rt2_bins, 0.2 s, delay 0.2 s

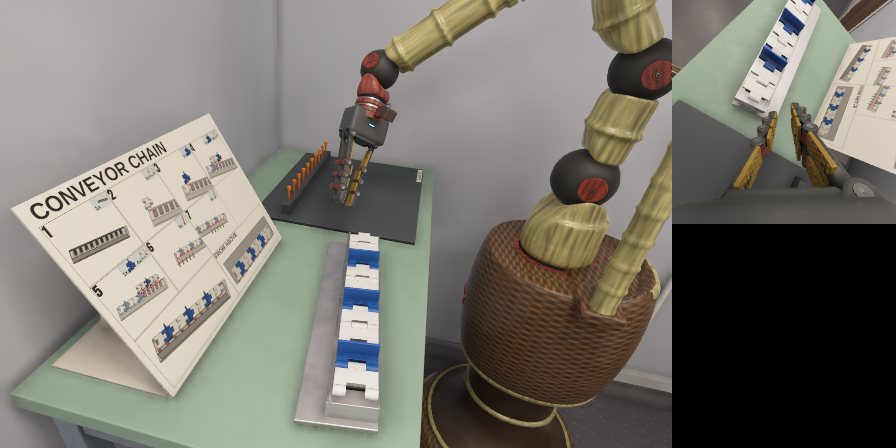R 506 201 124, 3 58 -81, 70 57 43, 22. Camera 310 915 485, 24 -83 -51, -95 -32 6

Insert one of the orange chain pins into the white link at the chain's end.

0 139 119 128 138 90 138 212
